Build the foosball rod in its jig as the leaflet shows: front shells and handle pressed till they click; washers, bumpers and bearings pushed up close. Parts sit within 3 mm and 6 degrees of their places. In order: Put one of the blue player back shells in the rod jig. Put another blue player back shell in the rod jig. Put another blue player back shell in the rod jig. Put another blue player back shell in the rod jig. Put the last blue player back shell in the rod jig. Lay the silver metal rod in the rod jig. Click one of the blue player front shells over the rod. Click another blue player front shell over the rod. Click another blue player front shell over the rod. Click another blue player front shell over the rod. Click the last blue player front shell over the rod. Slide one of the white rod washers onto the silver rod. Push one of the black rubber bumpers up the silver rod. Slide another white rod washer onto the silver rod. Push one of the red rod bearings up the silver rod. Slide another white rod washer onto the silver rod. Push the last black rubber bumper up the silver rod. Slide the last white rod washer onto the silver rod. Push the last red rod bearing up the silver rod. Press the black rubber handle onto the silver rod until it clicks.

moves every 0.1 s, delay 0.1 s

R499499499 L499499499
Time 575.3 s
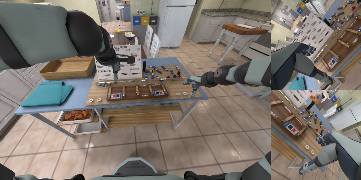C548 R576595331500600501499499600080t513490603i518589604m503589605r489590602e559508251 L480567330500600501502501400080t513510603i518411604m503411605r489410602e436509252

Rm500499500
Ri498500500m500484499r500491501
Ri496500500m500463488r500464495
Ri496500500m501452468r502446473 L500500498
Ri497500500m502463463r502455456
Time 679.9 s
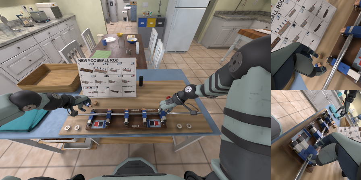C548 R544627312500600500400500499009t513524604i513554605m506537553r492536547e560525282 L427622321500600500468500405021t512484604i512437605m505463563r491466555e379557245

R501500499t504529487
hold
R501500499
R501503499502500501500
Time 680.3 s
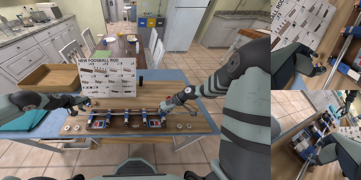C548 R544627312500600500400500499009t514524604i513554605m506537553r492536547e560525282 L427622321500600500468500405021t512484604i512437605m505463563r491466555e379557245

R501507499504501502500
R501509499
R501508499
R500507499
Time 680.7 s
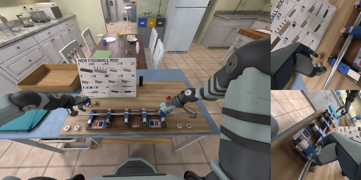C548 R544631313498600503400498499009t514524604i513554605m506537553r492536547e561527284 L427622321500600500468500405021t512484604i512437605m505463563r491466555e379557245

R500506499
R501506499
R501506499
R501507499
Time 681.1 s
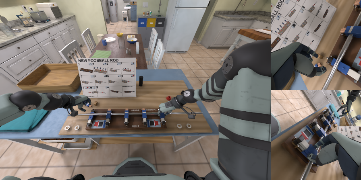C548 R544632313498600504400498499009t513524604i513554605m506537553r492536547e561529285 L427622321500600500468500405021t512484604i512437605m505463563r491466555e379557245

R501507499
hold
hold
R501500499
R501494499t503529488i506471486
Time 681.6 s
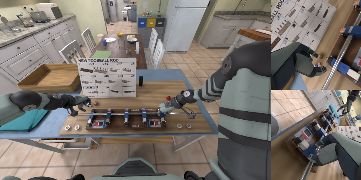C548 R544633313498600504400498499009t513524604i513554605m506537553r492536547e561529285 L427622321500600500468500405021t512484604i512437605m505463563r491466555e379557245

R501495498
R501496498
hold
hold
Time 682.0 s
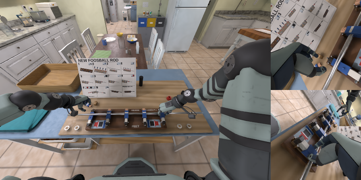C548 R544631313498600503400498499009t513524604i513554605m506537553r492536547e561527284 L427622321500600500468500405021t512484604i512437605m505463563r491466555e379556244

hold
hold
hold
hold
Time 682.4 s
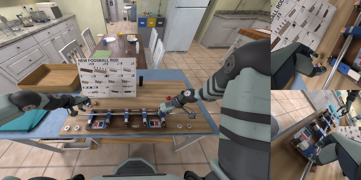C548 R544631312498600503400498499009t512524604i513554605m506537553r492536547e561527284 L427622321500600500468500405021t512484604i512437605m505463563r491466555e379557244

hold
hold
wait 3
R501501498t502521493i504479492 L494503506500501500500
R501503498t501506498i501494498 L486508515500502500500
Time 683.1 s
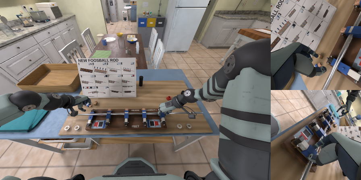C548 R544631313498600503400498499009t512524604i513554605m506537553r492536547e561528284 L427622321500600500467500406021t512484604i512437605m505463563r491466555e379557245

Rt500499500i499500500 L474516529500503500500
Ri498500500 L465523539501504500500
R501499499t500499500i499500500 L463527540501504500500
R501498500i500500499 L469526534501504500500
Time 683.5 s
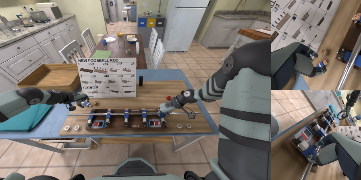C548 R544632313498600503400498499012t512522604i512556606m506537553r492536547e561528284 L415630335500600500463500407021t512484604i512437605m505463563r491466555e381557254

R501496499t500497500i500503500 L480521522
R502492499500501500500t500493500i500507500m500499503r500499503 L491514510
R505488500500505500500i500507500m500499506r500498505 L498506502
R510487502500511500500t500496500i500504500m500499506r500498507
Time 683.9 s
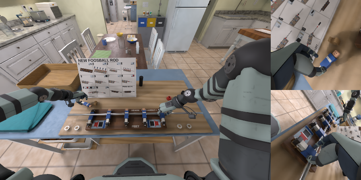C548 R544630312499600503400499501018t512518604i512560605m506537554r492535548e562526282 L407639343500600500460500408021t512484604i512437605m505463563r491466555e384559259

R517488506500520500500t500499500m499500505
R523490509499528500500m499500504r500500504 L501499499
R528493511499534500500
R531495512499537500500
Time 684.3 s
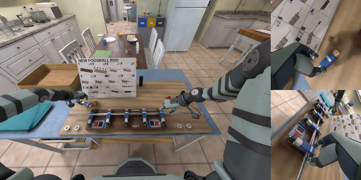C548 R550626315499600503404499527022t512515604i512563605m505536560r492534554e565523278 L407639343500600500460500408021t512484604i512437605m505463563r491466555e383559260

R532495513499539499500
R531495512499538499500
R529495511499535500500 L500499499
R525496509499530500500
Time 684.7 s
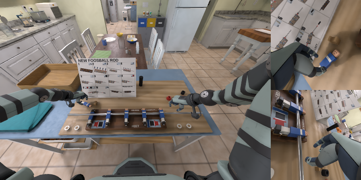C548 R565623321501600501438500578021t512515604i512563605m505536562r492534555e567519272 L407639343500600500460500408021t512484604i512437605m505463563r491466555e383559260

R518497507500522500500
R512498504500515500500
R506499501
R503500500500502500500
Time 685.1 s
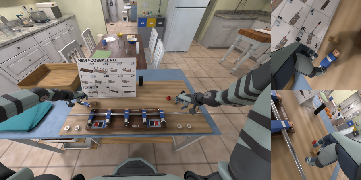C548 R571622324500600500464500593021t512515604i512563605m505536562r492534555e565518271 L407639343500600500460500408021t512484604i512437605m505463563r491466555e383559260

R501500499
hold
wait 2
L501498499
hold
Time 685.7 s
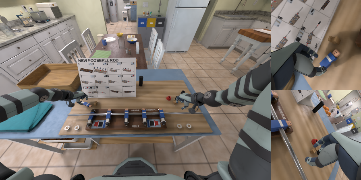C548 R572622324500600500464500593021t512515604i512563605m505536562r492534555e565518271 L407639343500600500460500408021t512484604i512437605m505463563r491466555e383559260

hold
hold
L501502501
L501506501
L501512501500501500500
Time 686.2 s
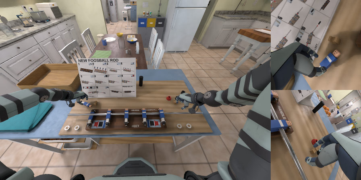C548 R572622324500600500464500593021t512515604i512563605m505536562r492534555e565518271 L407640344500600500460500408021t512484604i512437605m505463563r491466555e384559261

L501514501t500498500i500502500
L500512500t500495500i500505500
L500508500t500492500i500509500
L501504499t500489500i500511500
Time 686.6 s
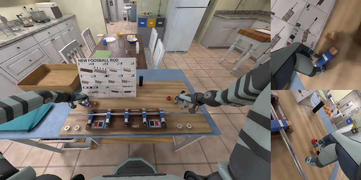C548 R572622324500600500464500593021t512515604i512563605m505536562r492534555e565518271 L407645344500600500460500409017t512481604i512440605m505463562r491466555e384561262

L501502498t501497499i501503499
Lt501492498i502510497m500500498r500500499
Lt502486495i503516494m500500497r500500497
Lt501483495i503519494
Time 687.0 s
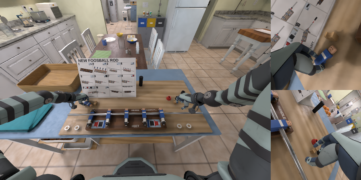C548 R572622324500600500464500593021t512515604i512563605m505536562r492534555e565518271 L407645345500600501460501409010t513476604i513443605m505463562r491466555e384561263

Lm500500497
Lt501481494i503521493m500500497r500500498
L500498497t503474489i505527488r500500498
L500494497499499501500i505528487m500500497r500500498
L502486496499495501500t503472488i505529487r500500498
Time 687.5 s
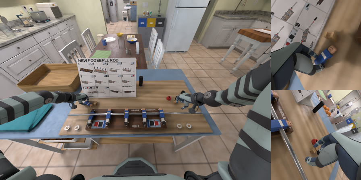C548 R572622324500600500464500593021t512515604i512563605m505536562r492534555e565518271 L407645344500600500460500408008t513475604i513445605m505463557r491466551e384561262

L505479494500490500500m500500498r500499498
L509476488500481500500i505529487m500500498r500499498
L512477483500473500500m500500498r500499498e497492488
L515479480500466501500e502488496
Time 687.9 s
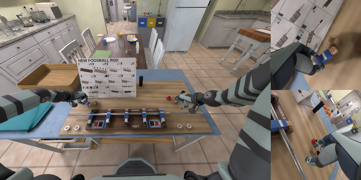C548 R572622324500600500464500593021t512515604i512563605m505536562r492534555e565518271 L410637341500600500479500402008t512475604i514445605m505463555r491465549e383557257

Re496502503 L516481478500462501500
L517484478500461501500t505471487i505528487m500499499r500499499
L517486478499461501500
L517488478499460501500
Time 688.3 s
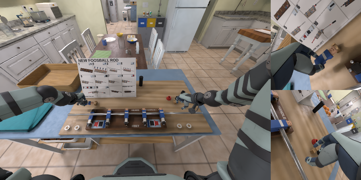C548 R572622324500600500464500593021t512515604i512563605m505536562r492534555e564518272 L416630332500600500533500406008t512475604i513445605m505463553r491464547e391546263

L517490477500459501500e556463538
L517492476500459501500e567462533
L517494476499459500500e575463525
L516496476499459501500e574471518
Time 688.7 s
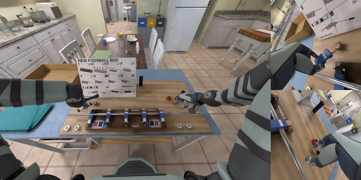C548 R571622324500600500464500593021t512515604i512563605m505536562r492534555e564518272 L422626324500600500575500434009t513475604i513445605m505462553r491464547e409534274

L515498477500460501500e560485514
L513503480500466500500e543495511
L511506484499472500500
L506508489499482500500
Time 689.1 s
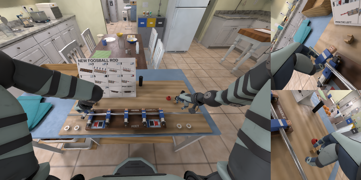C548 R571623324500600500464500593021t512515604i512563605m505536562r492534555e563518272 L429626314500600501599500488009t513475604i513445605m505462553r491464547e436527280

L503507494500491500500
L501504497
hold
hold
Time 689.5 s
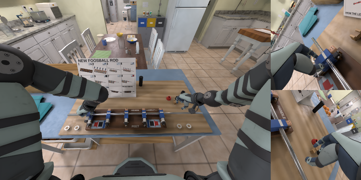C548 R571622324500600500464500593021t512515604i512563605m505536562r492534555e564518272 L431629312500600500600500501009t513475604i513445605m505462553r491464547e437528282

hold
hold
L499500499
hold
L499500499
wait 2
L500501497501499501500
L501502495502498502500
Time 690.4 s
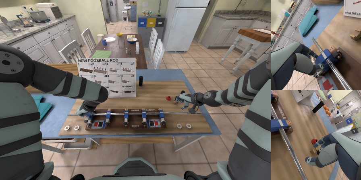C548 R571622324500600500464500593021t512515604i512563605m505536562r492534555e564518272 L430629312500600500600500501009t513475604i513445605m505462553r491464547e437529282

L502502494502498503500
L502502494502498503500
L501502496
L500503498
